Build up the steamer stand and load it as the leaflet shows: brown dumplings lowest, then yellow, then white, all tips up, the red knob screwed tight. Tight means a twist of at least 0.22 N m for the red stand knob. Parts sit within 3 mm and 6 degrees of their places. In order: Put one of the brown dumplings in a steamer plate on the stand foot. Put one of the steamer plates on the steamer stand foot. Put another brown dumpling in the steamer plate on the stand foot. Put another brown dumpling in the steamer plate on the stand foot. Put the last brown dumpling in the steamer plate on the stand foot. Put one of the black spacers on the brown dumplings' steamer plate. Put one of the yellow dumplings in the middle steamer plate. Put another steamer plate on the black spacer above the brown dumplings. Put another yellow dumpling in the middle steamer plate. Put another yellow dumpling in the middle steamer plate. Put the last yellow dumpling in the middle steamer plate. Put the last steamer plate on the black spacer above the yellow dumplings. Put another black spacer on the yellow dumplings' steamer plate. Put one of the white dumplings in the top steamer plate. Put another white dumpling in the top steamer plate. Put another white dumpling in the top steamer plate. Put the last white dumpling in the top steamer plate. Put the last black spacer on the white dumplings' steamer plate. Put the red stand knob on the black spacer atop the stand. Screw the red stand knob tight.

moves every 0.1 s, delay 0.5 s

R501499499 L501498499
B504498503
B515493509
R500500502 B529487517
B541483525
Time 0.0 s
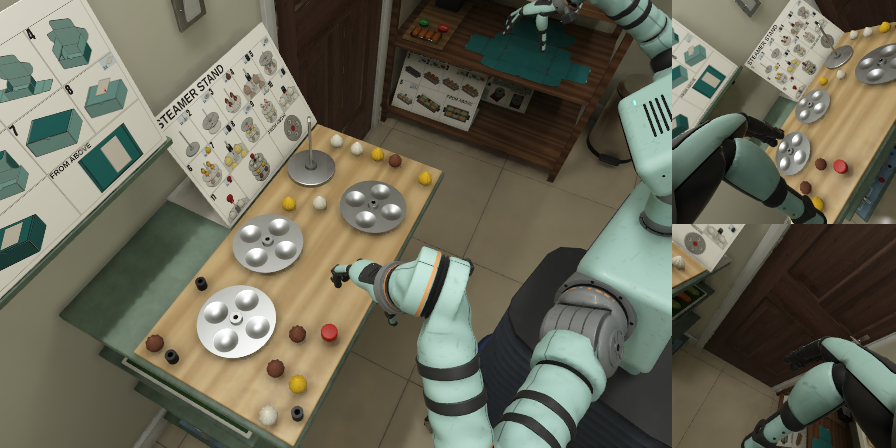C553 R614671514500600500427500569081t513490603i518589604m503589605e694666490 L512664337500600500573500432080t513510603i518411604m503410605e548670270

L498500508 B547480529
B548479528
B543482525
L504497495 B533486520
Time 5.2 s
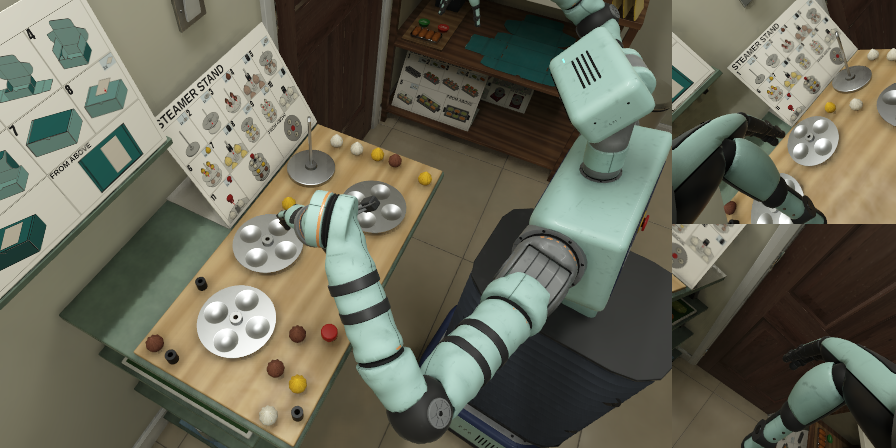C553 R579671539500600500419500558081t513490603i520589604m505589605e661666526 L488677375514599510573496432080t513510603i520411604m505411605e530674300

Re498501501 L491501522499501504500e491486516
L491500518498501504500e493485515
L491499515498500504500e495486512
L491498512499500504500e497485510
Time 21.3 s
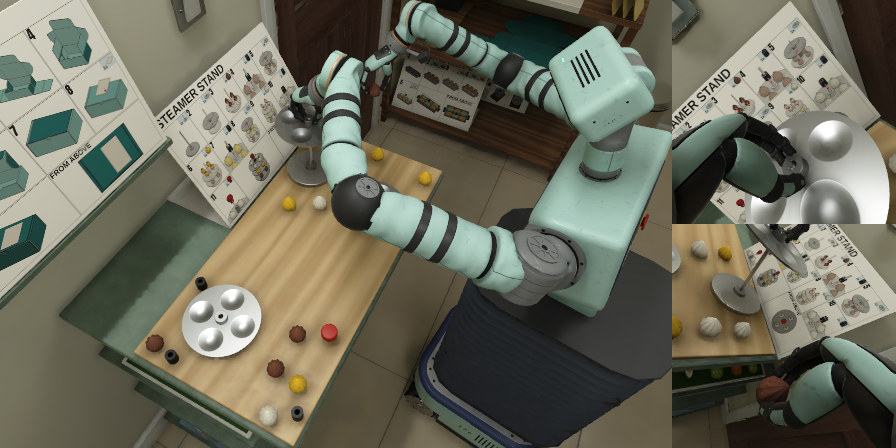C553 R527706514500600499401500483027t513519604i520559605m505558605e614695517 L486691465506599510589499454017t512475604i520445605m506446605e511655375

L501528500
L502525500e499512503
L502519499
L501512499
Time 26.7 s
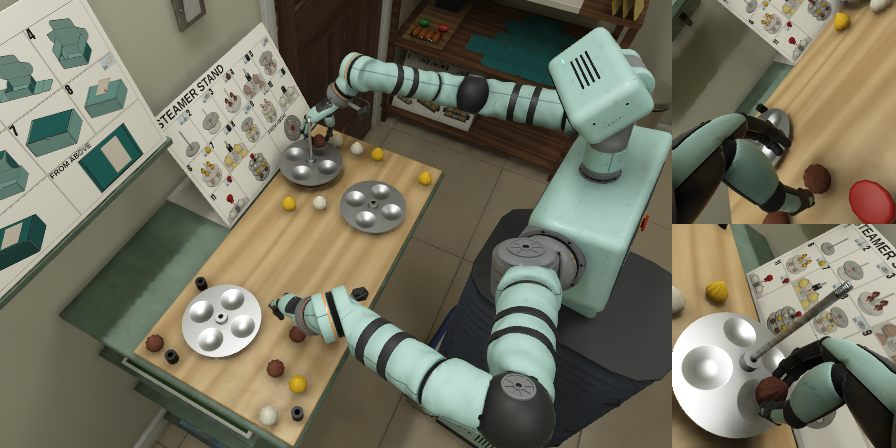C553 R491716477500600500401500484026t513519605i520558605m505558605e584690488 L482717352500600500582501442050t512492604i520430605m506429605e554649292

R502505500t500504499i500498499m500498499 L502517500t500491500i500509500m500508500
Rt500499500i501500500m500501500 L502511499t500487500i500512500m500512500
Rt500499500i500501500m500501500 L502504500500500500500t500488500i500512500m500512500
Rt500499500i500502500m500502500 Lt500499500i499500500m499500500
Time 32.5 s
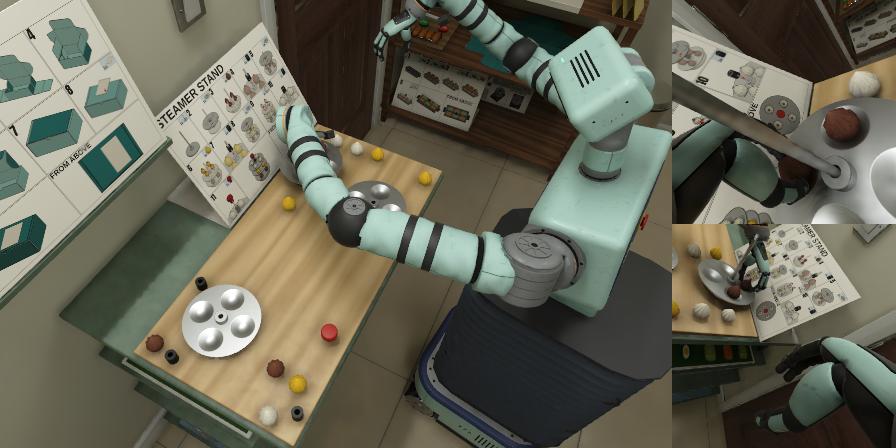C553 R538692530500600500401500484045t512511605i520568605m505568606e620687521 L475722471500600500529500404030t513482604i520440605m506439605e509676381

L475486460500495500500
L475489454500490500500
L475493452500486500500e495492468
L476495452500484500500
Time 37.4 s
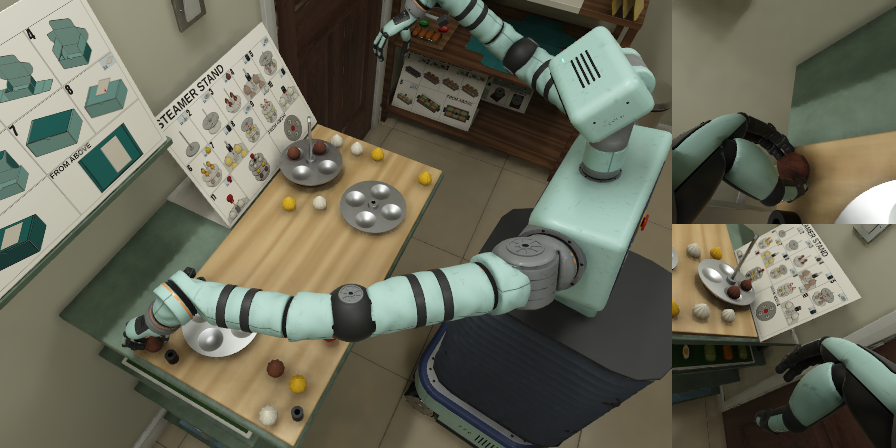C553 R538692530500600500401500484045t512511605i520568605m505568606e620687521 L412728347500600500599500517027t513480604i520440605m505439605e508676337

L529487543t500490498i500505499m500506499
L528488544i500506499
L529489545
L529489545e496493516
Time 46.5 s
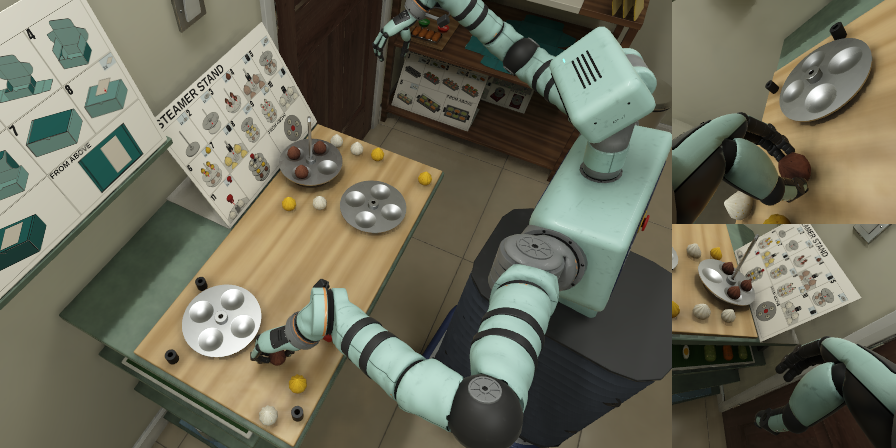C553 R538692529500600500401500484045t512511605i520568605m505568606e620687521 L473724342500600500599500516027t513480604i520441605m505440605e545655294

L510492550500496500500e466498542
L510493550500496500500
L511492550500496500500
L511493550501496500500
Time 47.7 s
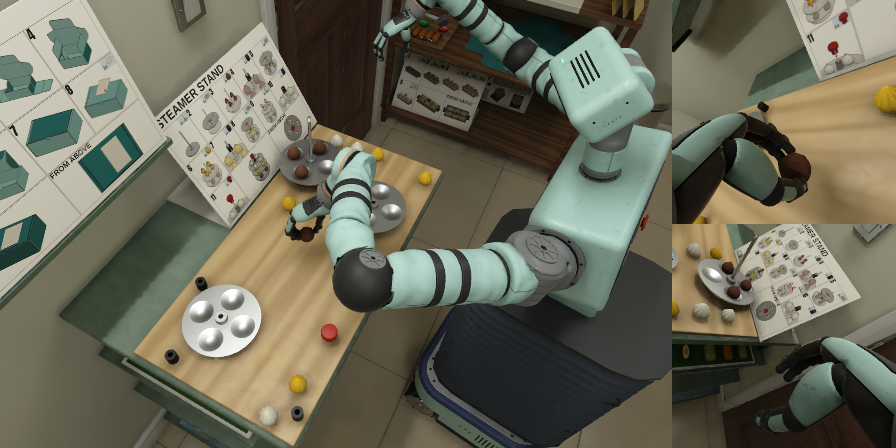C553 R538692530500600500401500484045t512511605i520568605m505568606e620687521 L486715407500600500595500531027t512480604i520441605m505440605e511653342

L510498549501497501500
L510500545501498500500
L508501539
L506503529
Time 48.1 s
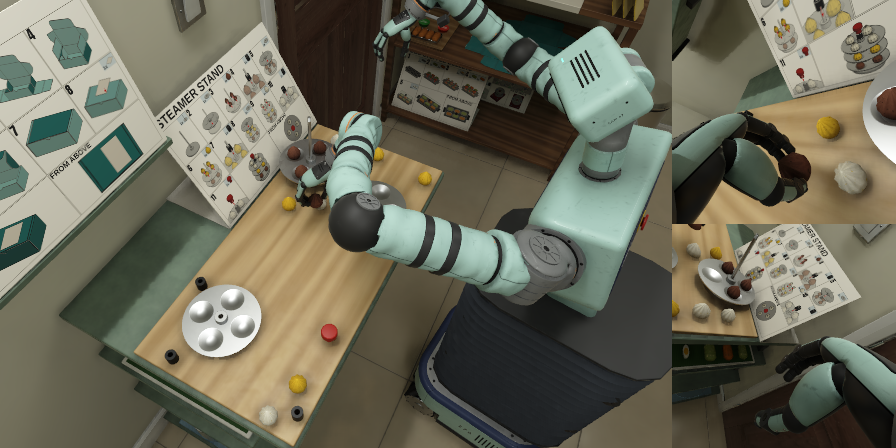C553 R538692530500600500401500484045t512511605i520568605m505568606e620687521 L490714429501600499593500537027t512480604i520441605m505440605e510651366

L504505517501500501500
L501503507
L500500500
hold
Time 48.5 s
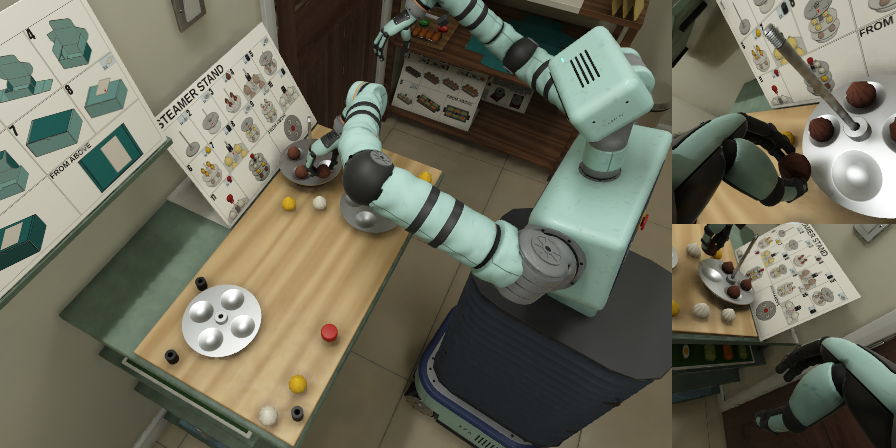C553 R538692530500600500401500484045t512511605i520568605m505568606e620687521 L494714451501600499591500541027t512480604i521441605m505440605e516652388

hold
hold
hold
L500499498
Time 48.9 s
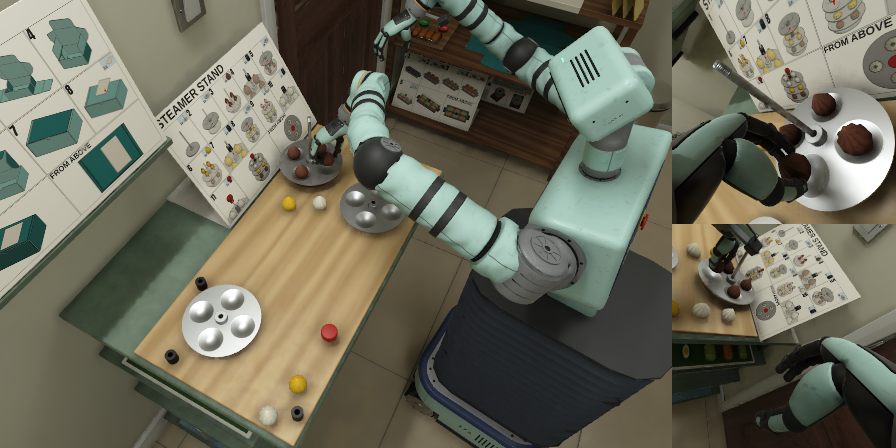C553 R538692530500600500401500484045t512511605i520568605m505568606e620687521 L496716461500600499591500541027t512480604i521441605m505440605e520655397

L499499497
hold
hold
hold
L501504499
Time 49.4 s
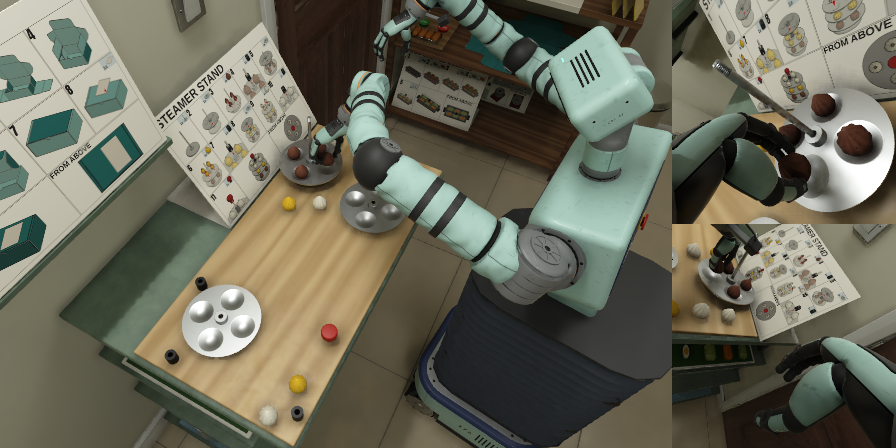C553 R538692530500600500401500484045t512511605i520568605m505568606e620687521 L496716461500600500591500541027t512480604i521441605m505440605e520655397

L502509499
L501510499
L501509499t501492499m500505499
L501505499t500497500i500501500m500502500
L501501499t500501500i500499500m500499500
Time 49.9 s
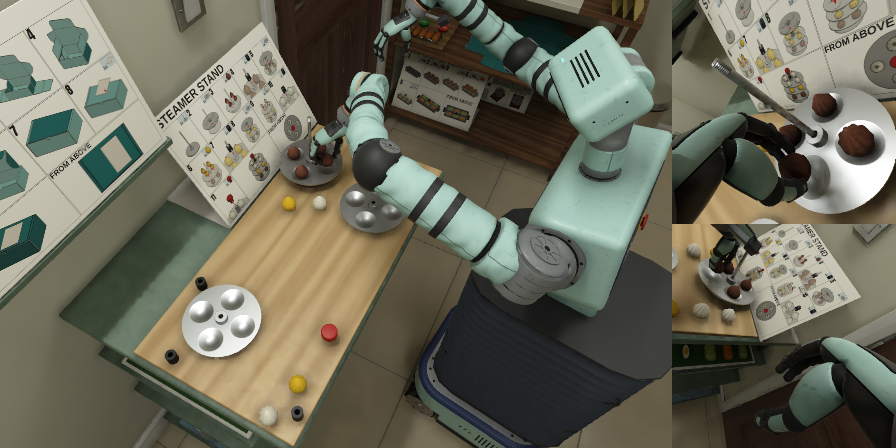C553 R538692530500600500401500484045t512511605i520568605m505568606e620687521 L496716460500600500591500541027t512480604i521441605m505440605e520655397

Lt500501500i500498500
Lt500502500i500498500m500498500
Lt500502500i500497500m500497500
L500498497t500505500i500494500m500494500
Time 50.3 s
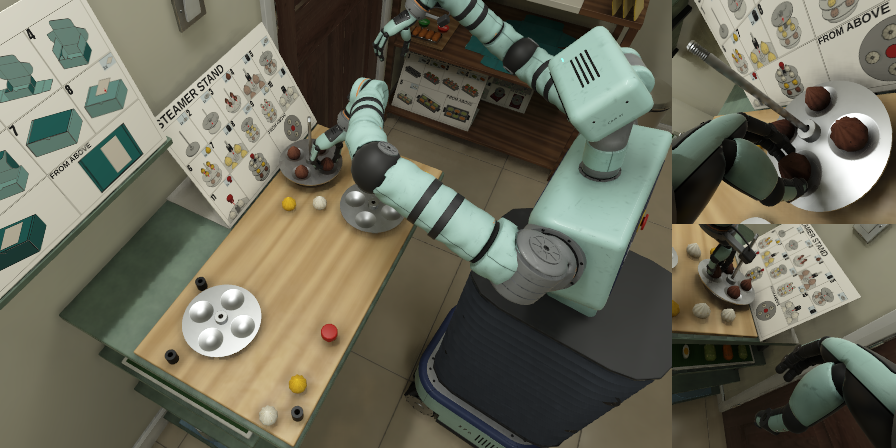C553 R538692530500600500401500484045t512511605i520568605m505568606e620687521 L496721461500600500591500541027t512480604i521441605m505440605e519658397

L500495489t500506500i500494500
L499492480
L493491469
L486492460t501499500i499501500m500501499
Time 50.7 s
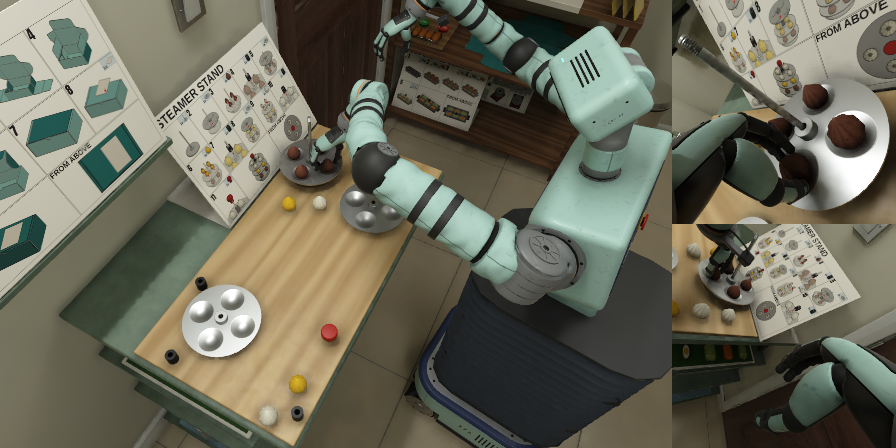C553 R538692530500600500401500484045t512511605i520568605m505568606e620687521 L496722461500600500591500541030t512482604i521440605m506439606e519658397

L480493455
L477494454m500501500
L475496454500501499500
L474497455e490507455
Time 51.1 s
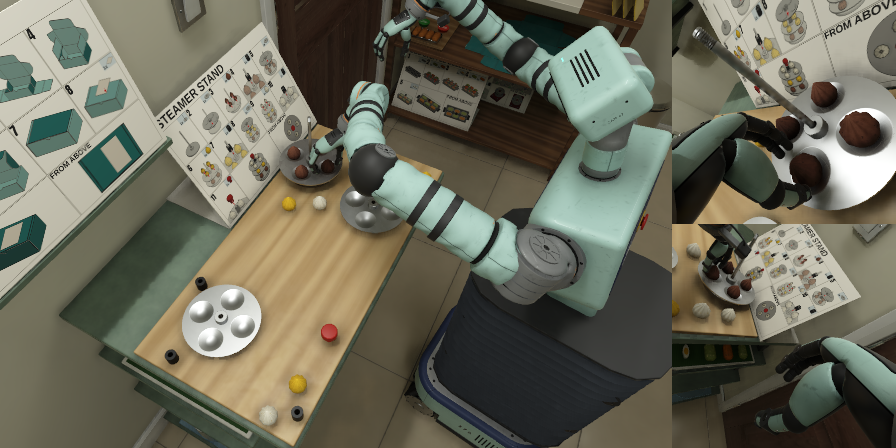C553 R538692530500600499401500484045t512511605i520568605m505568606e620687521 L495720455500600500591500541042t512488604i521433605m506433606e516655390

L473497455499501500500
L473497455499502500500
L473497457
L473498456500501500500
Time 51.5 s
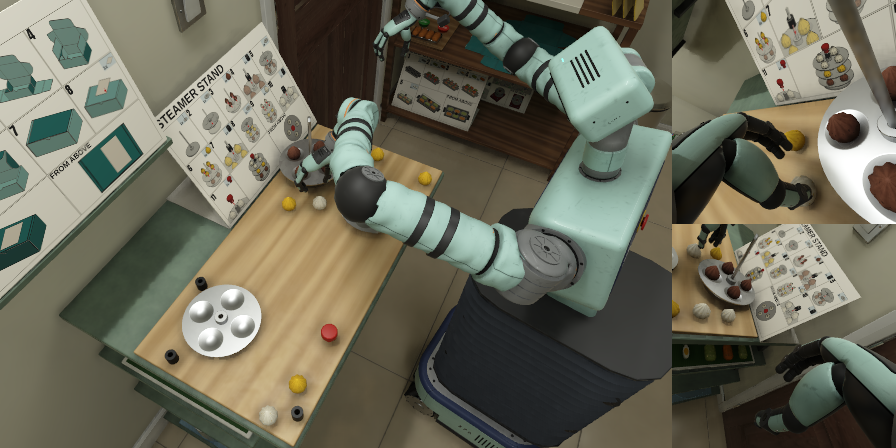C553 R538692530500600500401500484045t512511605i520568605m505568606e620687521 L488718439500600500591500541040t513487604i520434605m506434605e511653376

L473499456500502500500
L472499457
L472498458499502501500
L472498458500502501500
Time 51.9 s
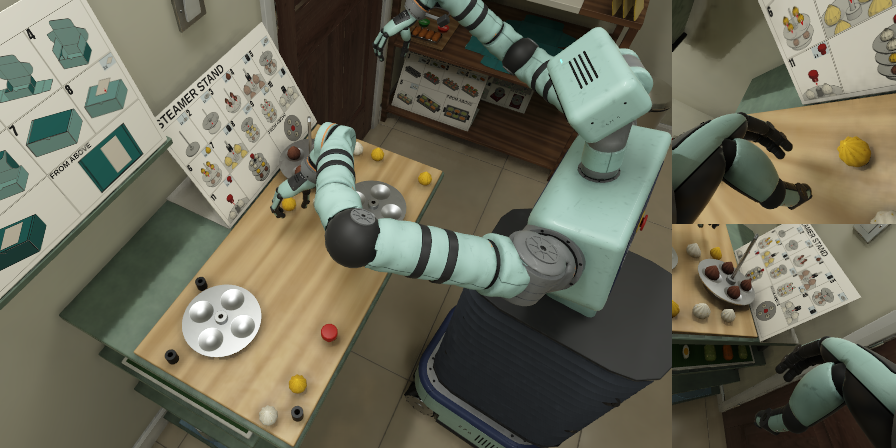C553 R538692530500600500401500484045t512511605i520568605m505568606e620687521 L475717419500600500592500538040t513487604i520434605m506434605e508655355

L472499457
L472499457500501500500
L472499458500502500500
L472499458500502501500
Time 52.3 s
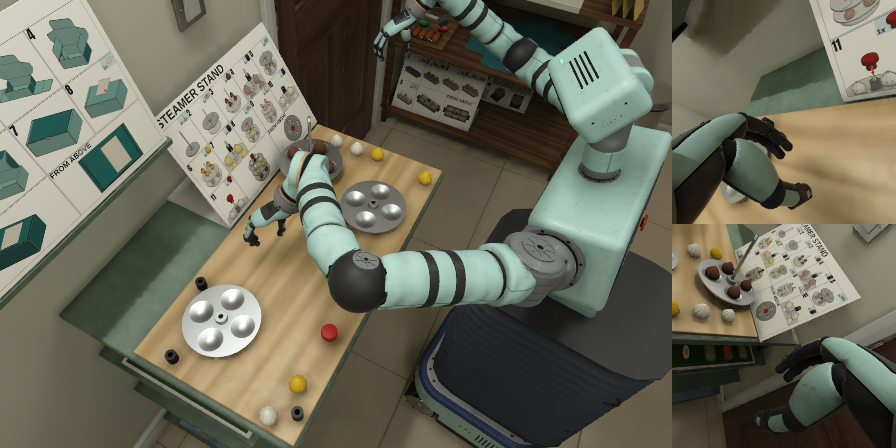C553 R538692530500600500401500484045t512511605i520568605m505568606e620687521 L463717400501600500593499536040t513487604i520434605m506434605e510657338

L473499458500502501500
L473499458e502502495
L472499458500501501500
L473498458500501501500
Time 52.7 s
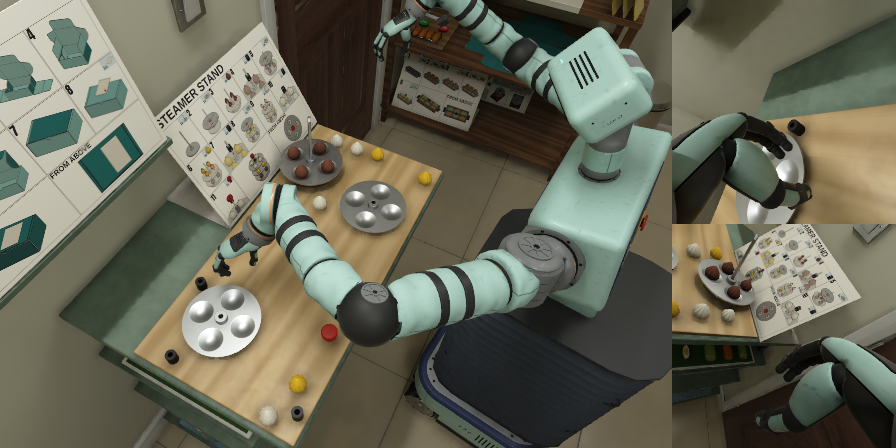C553 R538692530500600500401500484045t512511605i520568605m505568606e620687521 L450717381501600500594499534040t513487604i520434605m506434605e514659327

L475498461500501501500
L477498464
L482499471
L488499480
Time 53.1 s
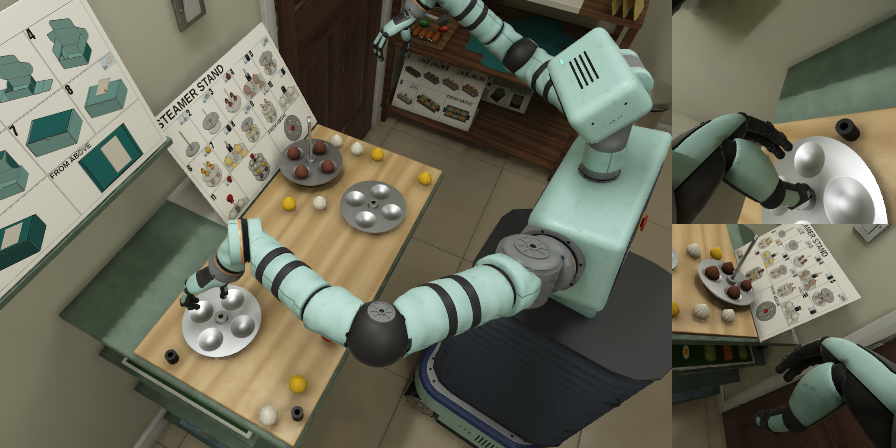C553 R538692530500600500401500484045t512511605i520568605m505568606e620687521 L437718363501600500595499531040t513487604i520434605m506434605e516661321

L495498491
hold
hold
hold
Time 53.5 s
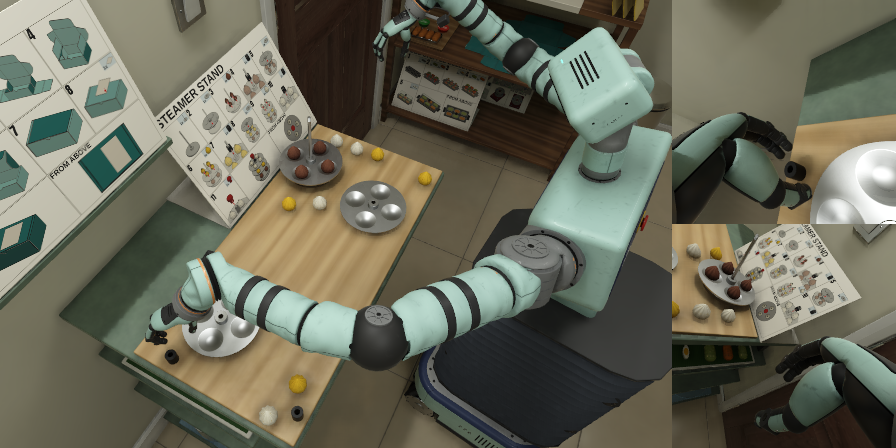C553 R538692530500600500401500484045t512511605i520568605m505568606e620687521 L425718345501600500595499530040t513487604i520434605m506434605e516663321

hold
L502498501
L503498502
hold
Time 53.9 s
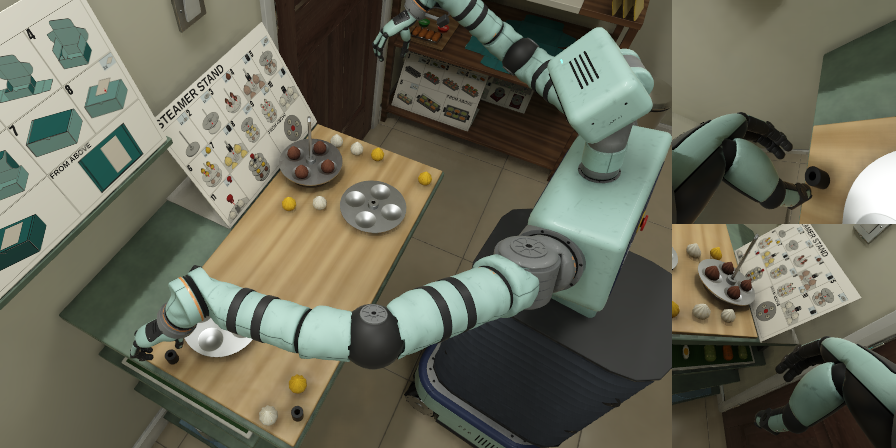C553 R538692530500600500401500484045t512511605i520568605m505568606e620687521 L421718339500600501595500530040t513487604i520434605m506434605e515665322

hold
R500500491 L502504500
R499503481t500497500i500503500m500502500 L501511500500501500500
R497508471500498500500 L501517500
R495513464500497500500 L501520501t500497500i500502500m500503500
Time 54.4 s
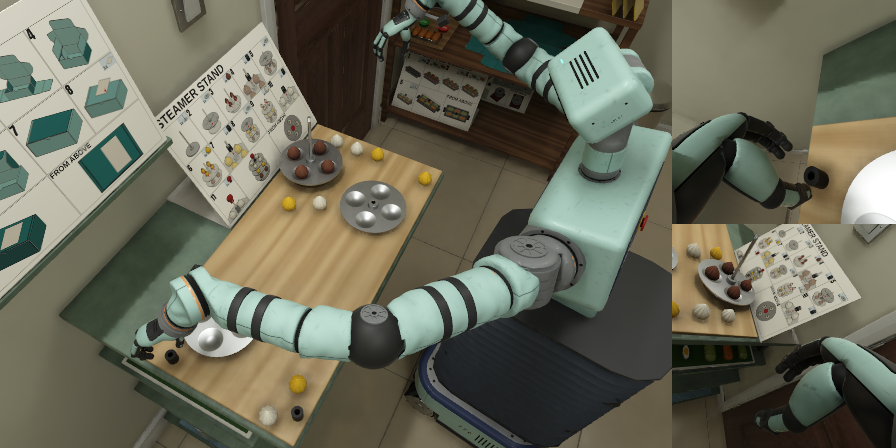C553 R538692530500600500401500484045t512511605i520568605m505568606e620687521 L421718340500600500595500530040t513487604i520434605m506434605e515665322

R494518460500497500500 L501517501t500492500i500508500m500509500
R495521459500496500500 L502510500t500488500i500512500m500512500
R495523458499496501500e491522490 L502504500499500500500t500489500i500511500m500512500
R495524458499496501500e490523488 Lt500489500i500511500m500508500
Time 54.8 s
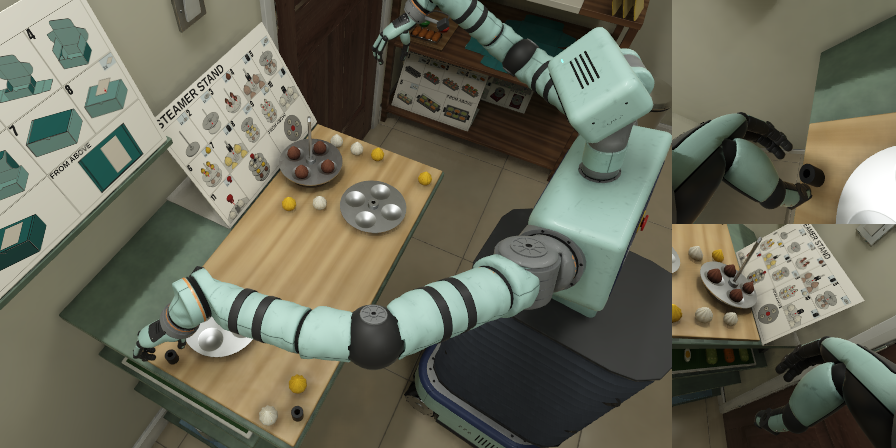C553 R537693526500600500401500484045t512510605i520568605m505569606e620688521 L421721340500600500596500529040t513487604i520434605m506434605e514666322

R494523458500496500500e489520487 Lt500497500i500505500m500506500
R494522458500496500500 Lt500499499i500500499m500502499
R495518460500497500500 Lt501494498i499502499m500503498
R496514464499498500500 L502497501t502488496i499503498m499504497
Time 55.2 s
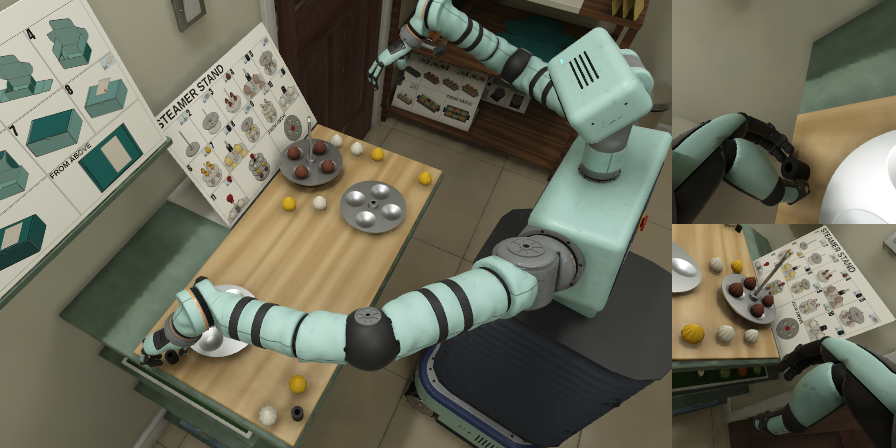C553 R534701508500600501402500479050t512508605i520571605m505570606e619694519 L421729340500600500596500529027t513480605i520441605m506441606e514669323

R497508472 L504489505i499505499
R498503480500499500500 L508480511t501488496i499507498m500506498
R500500490 L513473522m500506498
L518471532
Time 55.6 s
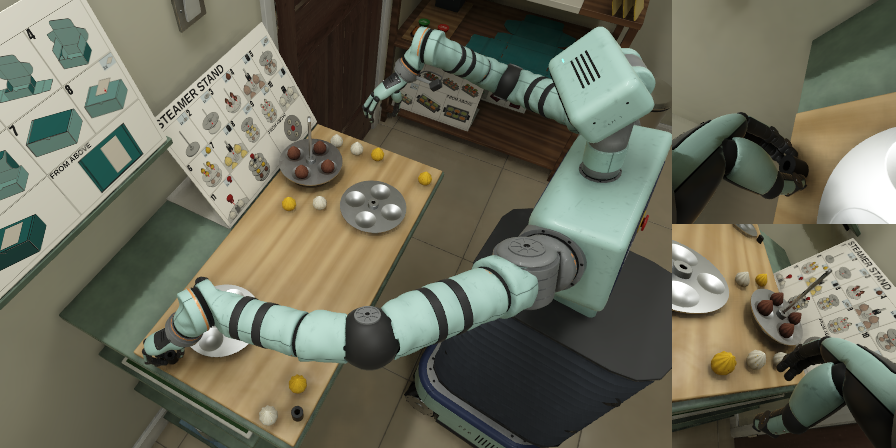C553 R531712490500600501404500473050t512508605i520571605m505570606e615703514 L421729340501600500596500529016t512477605i520447606m506448606e513669324

Re499502499 L521472539e501486504
L523474543e499487508
L524476545e498490510
R501498500 L524477545
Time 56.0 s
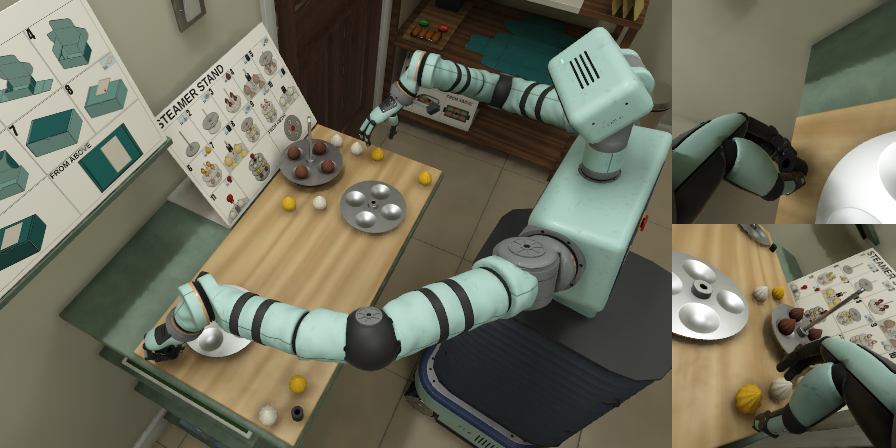C553 R529717477500600501404500471050t512508605i520571605m505570606e611706511 L422725342500600500596500529014t513474604i520446605m505448605e514667323

L524478546
L525479546
L525480546
L525481546
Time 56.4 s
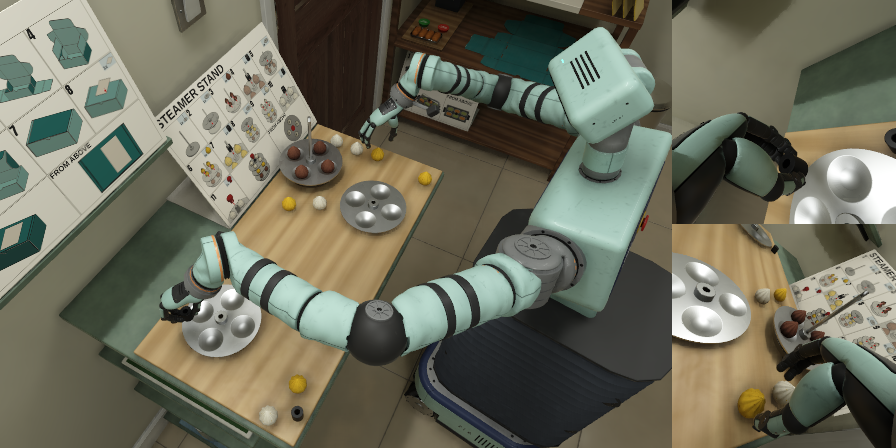C553 R529717476500600501404500471050t512508605i520571605m505570606e610706510 L431714358500600499596500529014t513474604i520447605m505449605e515660323

L525482547
L525482547e495489530
L525483546e495488535
L525484546
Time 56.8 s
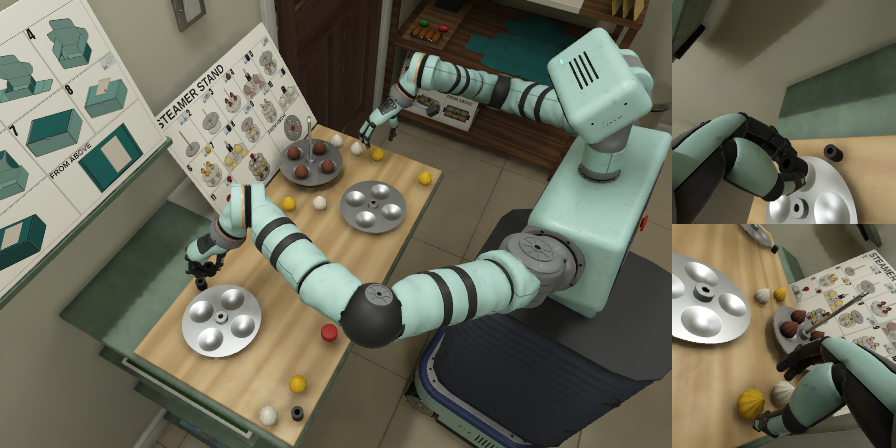C553 R529717476500600501404500471050t512508605i520571605m505570606e610706510 L441705378500600500596500529014t513474604i520447605m505449605e514657328

L525485546
L525485547
L525485547
L525486546
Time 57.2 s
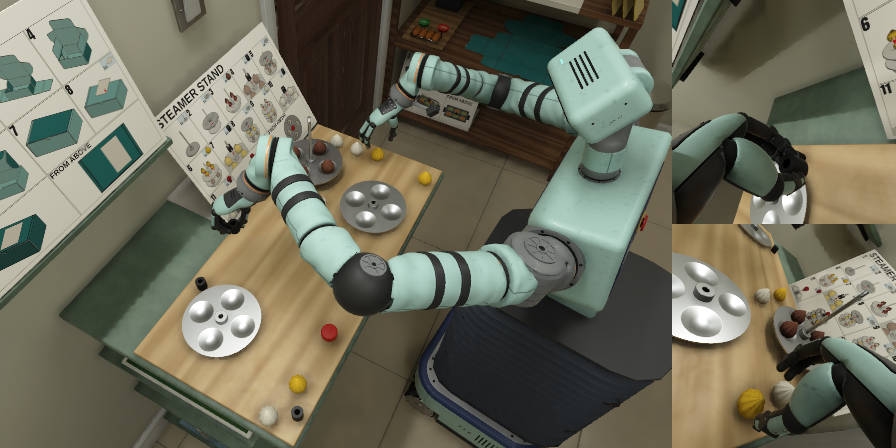C553 R528717476500600501404500471050t512508605i520571605m505570606e610706510 L451698398500600500596500529013t513474604i520447605m505449605e511653339

L525487546
L525487547t499489497m500504499
L526488547
L526490546
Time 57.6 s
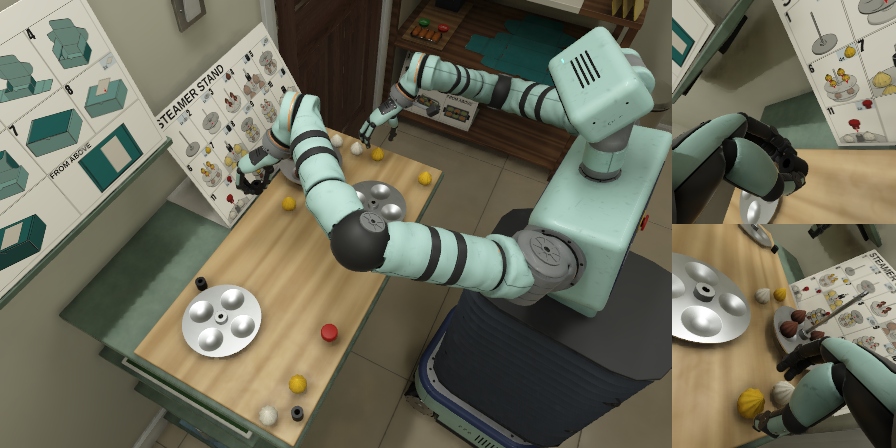C553 R529717476500600501404500471050t512508605i520571605m505570606e610706510 L462692419500600499596500529013t513474604i520447605m505449605e511648355

L524492544
L522493541
L518495532
L514497522t502489497i499507498m500506498
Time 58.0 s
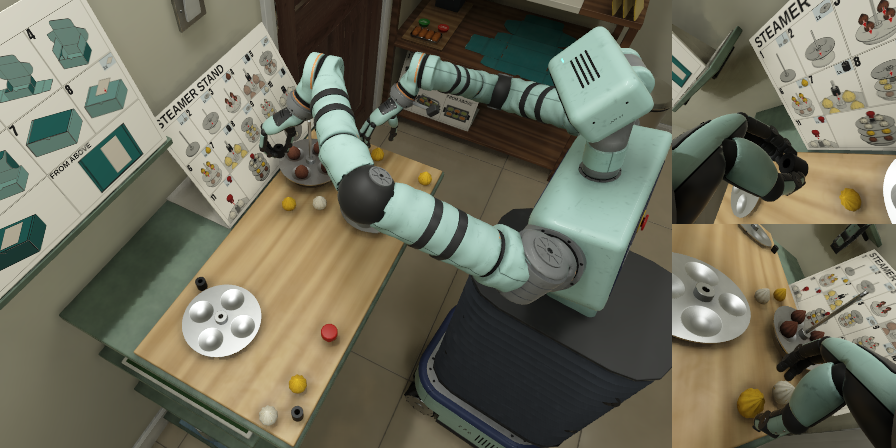C553 R529717476500600501404500471050t512508605i520571605m505570606e610706510 L472686440501600499596500529013t513474604i520447605m505449605e514644374

L507498510
hold
L501499498
hold
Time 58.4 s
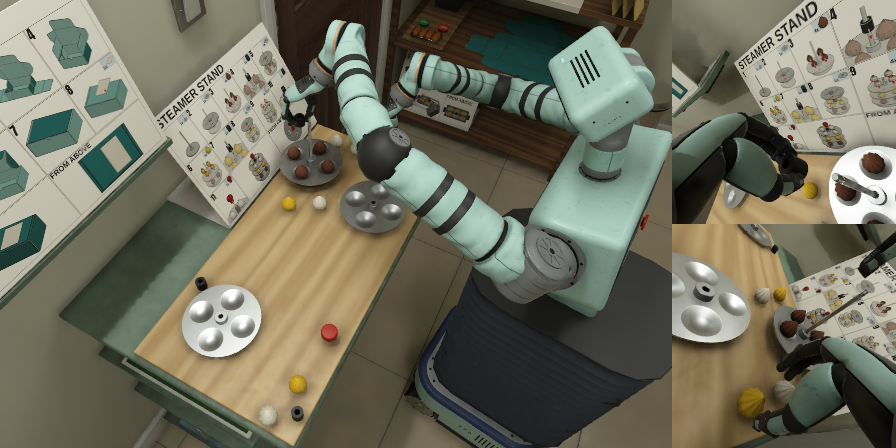C553 R529717476500600501404500471050t512508605i520571605m505570606e610706510 L482683460501600499596500529014t511474604i520447605m505448606e523644394

hold
hold
L501498498
L500498497
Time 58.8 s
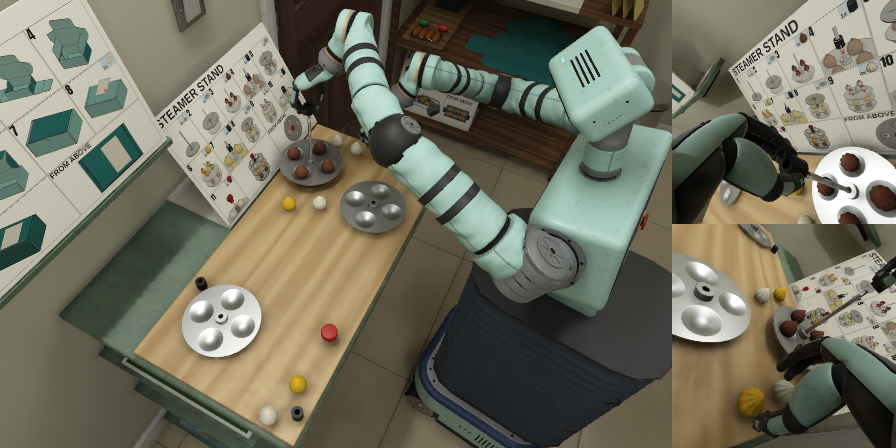C553 R529717476500600500404500471050t512508605i520571605m505570606e610706510 L486683466500600499596500529013t512474604i520447605m506449606e526645400

hold
L501499498
hold
Lt503489497
L501500498500500501500
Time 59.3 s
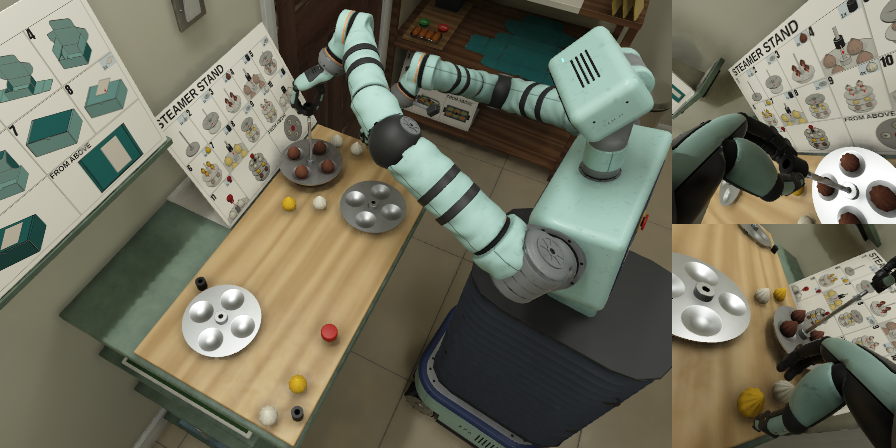C553 R529717476500600500404500471050t512508605i520571605m505570606e610706510 L486683466500600499596500529013t512474604i520447605m506449606e526645400

L502502498499500502500
L503503498498500503500
L502504498
L502504498499500501500
L501504498
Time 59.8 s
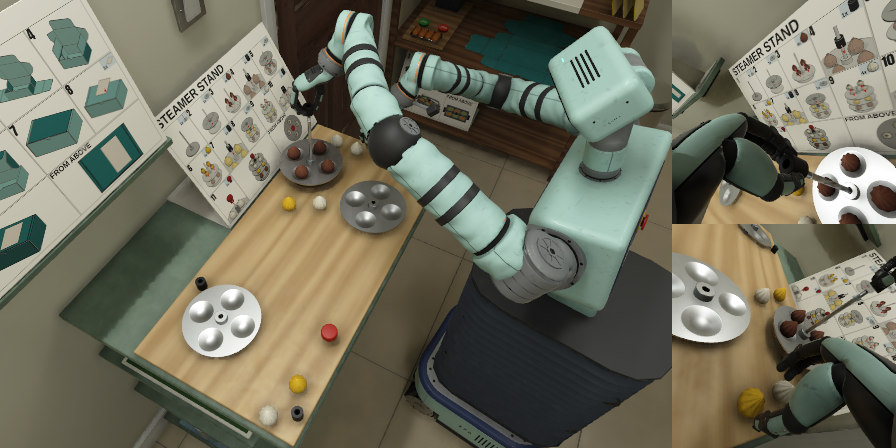C553 R529717476500600500404500471050t512508605i520571605m505570606e610706510 L485683466500600499596500529013t512474604i520447605m506449606e526645399

L501504499
L501504499
L501503498
L501503498t500489497m500504498
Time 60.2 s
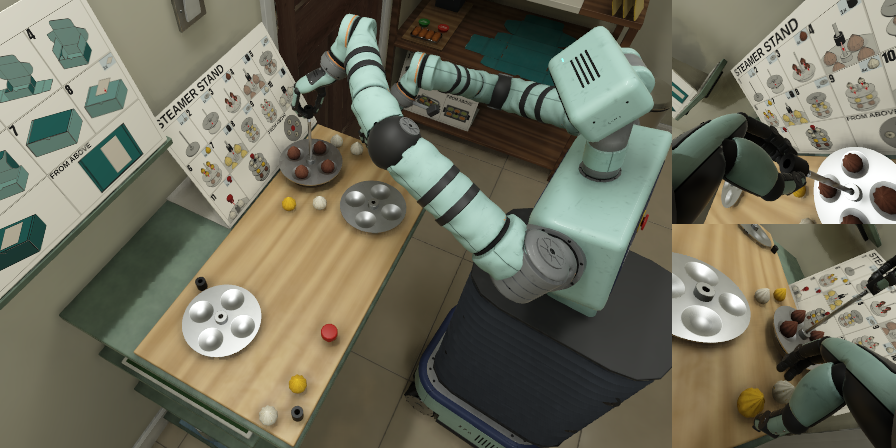C553 R529717476500600500404500471050t512508605i520571605m505570606e610706510 L486685466497600497596504529013t514475604i520447605m506450605e526645399

L501503499
L501503499
L501502498
L501501498
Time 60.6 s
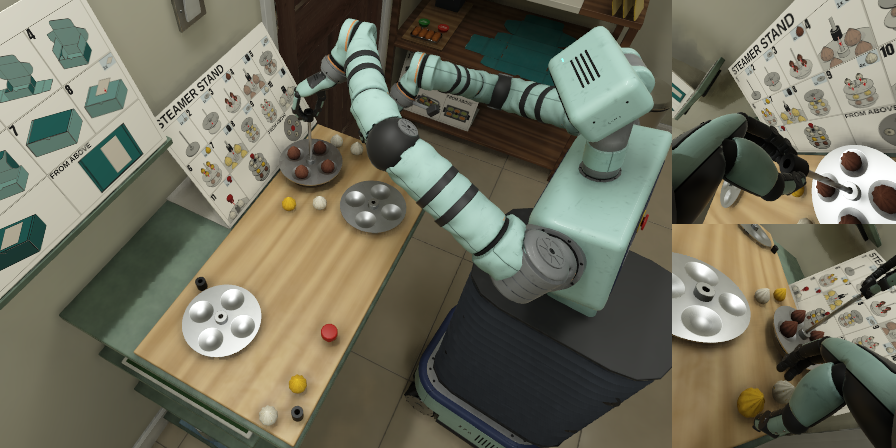C553 R529717476500600500404500471050t512508605i520571605m505570606e610706510 L486687466497600497596504529013t514475604i520447605m506450605e525646399

hold
hold
hold
R501505499 L502505499501500500500
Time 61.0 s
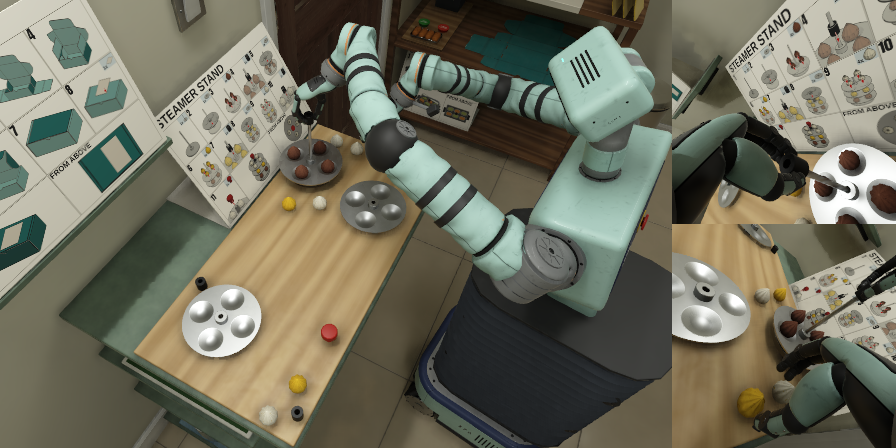C553 R529717476500600500404500471050t512508605i520571605m505570606e610706510 L486689466497600497596504529014t513475604i520447605m506449605e525647399

R501512499 L502512498502500501500
R501517499499500500500 L500517497507500502500
R500519499t500501500i500497500m500497500 L501519497512501503500
R500517498t500507500i500491500m500491500 L501519496514501504500
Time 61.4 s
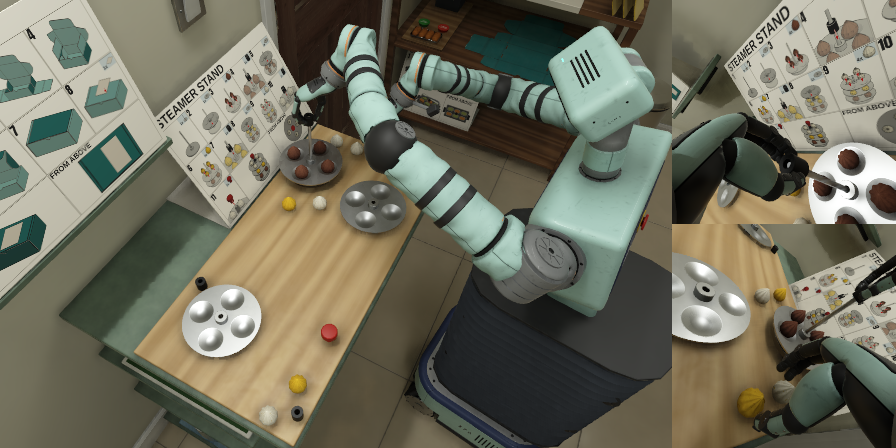C553 R529717476500600500404500471050t512508605i520571605m505570606e610706510 L486690465497600497596504529014t513475604i520447605m506449605e525647399

R501512499t500511500i500488500m500487500 L502521496514500504500
R501505499t500511500i500488500m500488500 L502523497511500503500
Rt500510500i500495500m500494500 L501525498507501502500
Rt500501499m500499499 L501525499
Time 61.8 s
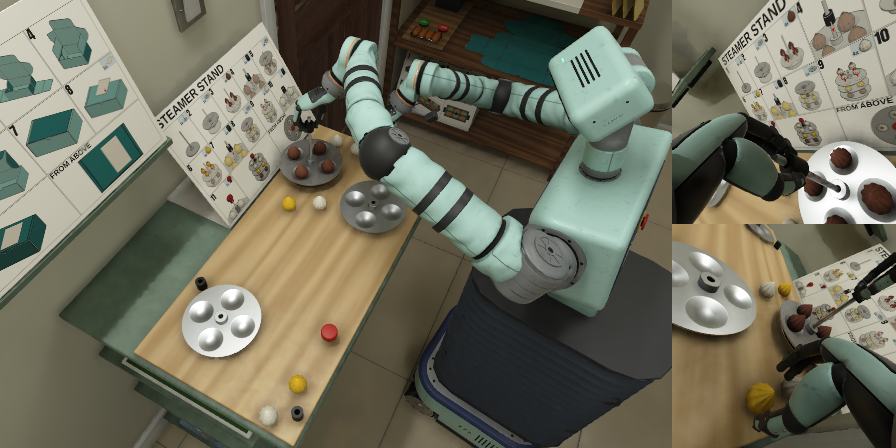C553 R529723476500600500404500471050t512508605i520571605m505570606e612709509 L486696465494600504596504529014t513475604i520447605m506449605e522648396

Rt501505498i499499499m500497498 L501524499501500500500
Rt501509498i499496499m500494498 L501519499
R501497500t501513498i499495499m500493498 L501512499t501492498i499506498m499503499
R501490503t501512498i499495499e497498500 L501506499t500497499i500502499m500501499
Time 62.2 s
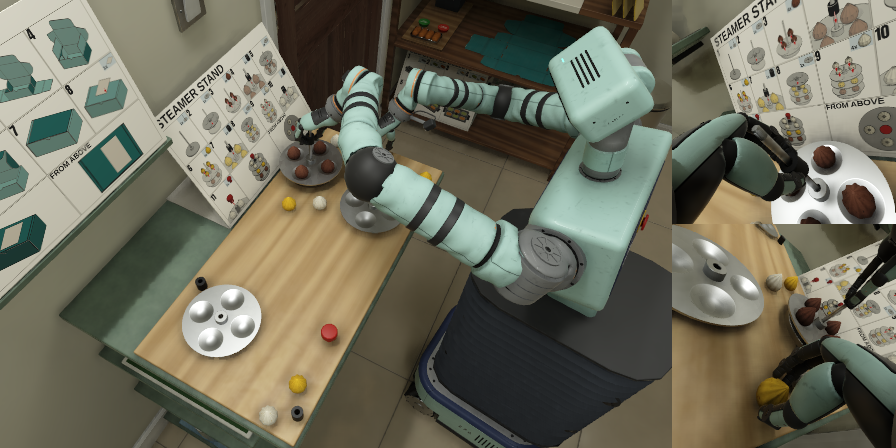C553 R529728476500600500404500471029t512517605i520559605m505558606e613713508 L486707465489597522596504529014t513475604i520447605m506449605e516652388

R500481507t501513498i499493499m500492498 Lt500501500i500499500m500499500
R499472516500501501500t500512497 L501499499t500501500i500498500
R499466524500503501500 Lt500502500i500498500m500498500
R499464531500504500500t500513497 Lt500502500i500497500m500497500
